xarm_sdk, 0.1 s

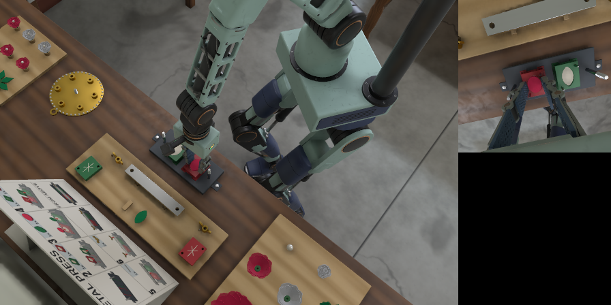R 386 121 801, 0 0 -100, 57 -82 0, 35. Base. Camera 517 616 1909, -18 -40 -90, -96 29 6
arm.set_servo_cartesian([386.3, 121.4, 801.3, -180.0, -0.3, 34.8])
arm.set_gripper_position(214)
base.move(0.0, 0.0, 0.0)

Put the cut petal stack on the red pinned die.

arm.set_servo_cartesian([386.3, 121.4, 805.9, -180.0, -0.3, 34.8])
arm.set_gripper_position(262)
base.move(-0.1, 0.1, 0.0)
